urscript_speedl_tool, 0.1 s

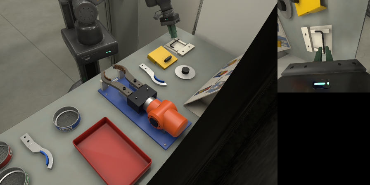R 221 677 1026, 35 87 -35, -62 50 61, 11. Base. Camera 723, 1 76 65, 100 -2 0

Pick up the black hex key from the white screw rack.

speedl(in_tool([-0.018, 0.004, 0.056, 0.04, -0.01, 0.11]), a=5)
rq_move(229)
set_base([0.000, 0.000, 0.00])
